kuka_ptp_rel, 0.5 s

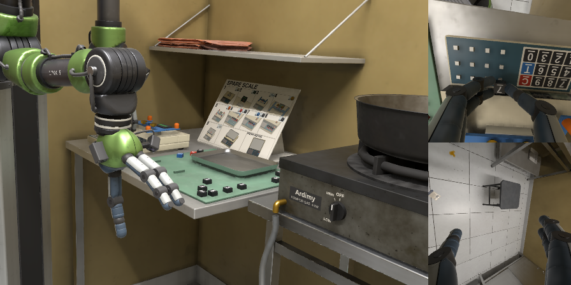R joints 35 -22 118 0 -100 0, 335 -398 148, 48 -34 -81, 66 -47 58, 126, tips 0 -75 146, 12 74 147, -12 74 147. L joints 91 -8 94 -31 -60 -126, 23 598 78, 0 0 -100, -71 70 0, 15, tips 0 17 145, 12 -15 146, -12 -16 146. Torso joints 843. Base. Camera 498 -1076 423, -8 97 -21, 99 9 5

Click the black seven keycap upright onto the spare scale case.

L: PTP_REL {A1 -0.01, A2 0.55, A3 -2.91, A4 -0.76, A5 2.01, A6 1.46}
L: GRIP(0.3)
